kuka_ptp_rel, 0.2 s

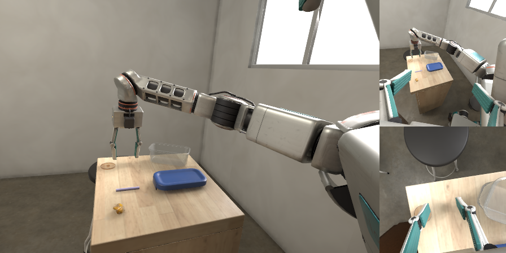R joints 119 29 -82 47 -141 117 20, 825 -392 39, 10 -9 -99, -67 -75 0, 68. L joints 138 40 -46 124 -91 82 5, 409 19 420, 25 -83 -50, -96 -27 -2, 144. Torso joints 118. Camera 339 196 355, 36 -90 -25, -91 -40 10

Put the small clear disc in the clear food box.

R: PTP_REL {A1 0.59, A2 -1.49, A3 -0.35, A4 -1.56, A5 1.21, A6 -0.77, A7 -5.48}
